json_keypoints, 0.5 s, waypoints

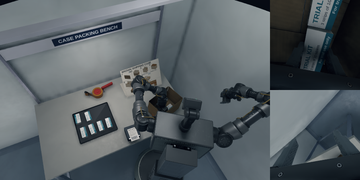R 525 -371 298, 38 0 -93, -93 0 -38, 80. L 403 104 46, -10 -14 -99, -59 -79 17, 46. Base. Camera -437 225 1649, 54 10 -83, 20 -98 2
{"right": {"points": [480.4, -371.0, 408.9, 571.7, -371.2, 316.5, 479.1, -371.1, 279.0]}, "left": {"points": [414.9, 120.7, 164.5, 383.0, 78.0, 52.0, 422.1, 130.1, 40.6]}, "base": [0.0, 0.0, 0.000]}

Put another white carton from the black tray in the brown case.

{"right": {"points": [480.3, -370.9, 408.8, 571.7, -371.1, 316.4, 479.1, -371.1, 278.9]}, "left": {"points": [414.2, 119.6, 154.4, 378.8, 72.6, 42.8, 424.5, 133.4, 29.5]}}
